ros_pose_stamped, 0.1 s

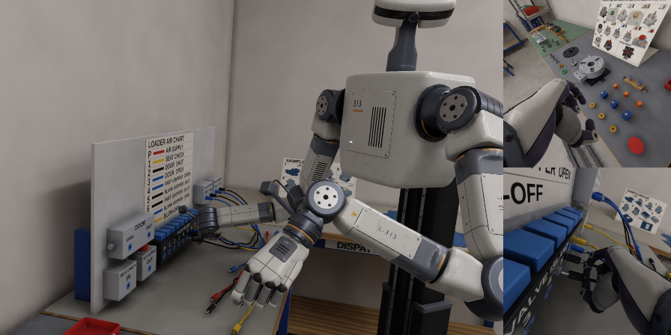R 355 -598 36, 12 -43 -90, -64 -72 26, 0, tips 19 38 106, 23 53 108, 6 45 62, -10 43 56, -22 42 51. L 524 197 228, 20 -29 -93, -82 -57 0, 18, tips 17 -24 106, 17 -70 107, 6 -44 74, -10 -40 66, -22 -39 60. Base. Camera 804 788 574, -41 -90 -16, -91 41 7
right_pose: {position: {x: 0.3546, y: -0.5983, z: 0.0357}, orientation: {x: 0.919, y: -0.323, z: 0.129, w: 0.186}}
right_gripper: {position: 0.0000}
right_thumb: {thumb_x: 0.0192, thumb_y: 0.0380, thumb_z: 0.1063}
right_index: {index_x: 0.0234, index_y: 0.0526, index_z: 0.1078}
right_middle: {middle_x: 0.0065, middle_y: 0.0450, middle_z: 0.0623}
right_ring: {ring_x: -0.0099, ring_y: 0.0435, ring_z: 0.0561}
right_little: {little_x: -0.0222, little_y: 0.0424, little_z: 0.0507}
left_pose: {position: {x: 0.5238, y: 0.1972, z: 0.2284}, orientation: {x: 0.872, y: -0.455, z: 0.161, w: 0.084}}
left_gripper: {position: 0.0184}
left_thumb: {thumb_x: 0.0172, thumb_y: -0.0235, thumb_z: 0.1064}
left_index: {index_x: 0.0172, index_y: -0.0701, index_z: 0.1071}
left_middle: {middle_x: 0.0064, middle_y: -0.0438, middle_z: 0.0739}
left_ring: {ring_x: -0.0102, ring_y: -0.0403, ring_z: 0.0658}
left_little: {little_x: -0.0218, little_y: -0.0387, little_z: 0.0599}
base: {forward: 0.0000, left: 0.0000, turn_left: 0.000}

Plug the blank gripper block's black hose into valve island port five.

right_pose: {position: {x: 0.3594, y: -0.5999, z: 0.0374}, orientation: {x: 0.919, y: -0.323, z: 0.129, w: 0.186}}
right_thumb: {thumb_x: 0.0186, thumb_y: 0.0467, thumb_z: 0.1018}
right_index: {index_x: 0.0210, index_y: 0.0451, index_z: 0.1033}
right_middle: {middle_x: 0.0065, middle_y: 0.0448, middle_z: 0.0626}
right_ring: {ring_x: -0.0100, ring_y: 0.0435, ring_z: 0.0561}
right_little: {little_x: -0.0216, little_y: 0.0419, little_z: 0.0508}
left_pose: {position: {x: 0.5239, y: 0.1973, z: 0.2283}, orientation: {x: 0.872, y: -0.455, z: 0.161, w: 0.084}}
left_gripper: {position: 0.0186}
left_thumb: {thumb_x: 0.0172, thumb_y: -0.0226, thumb_z: 0.1064}
left_middle: {middle_x: 0.0062, middle_y: -0.0439, middle_z: 0.0735}
left_ring: {ring_x: -0.0102, ring_y: -0.0405, ring_z: 0.0654}
left_little: {little_x: -0.0215, little_y: -0.0387, little_z: 0.0598}
